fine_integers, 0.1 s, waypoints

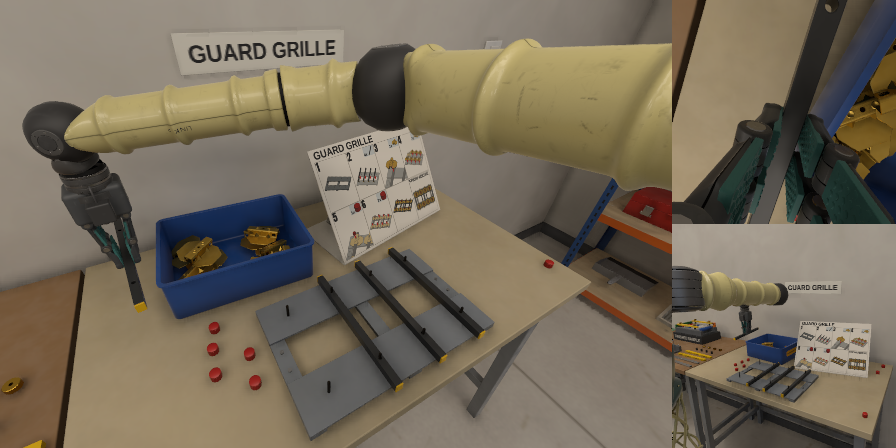R 913 -332 164, 1 0 -100, -53 -85 0, 15. Base. Camera 374 -73 555, 30 -75 -58, -92 -38 1
91270,-33225,16445,-30204,8569,-144,1472,0,0,0

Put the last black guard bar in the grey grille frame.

82188,-34809,16445,-30275,8577,16,0,2,0,-2
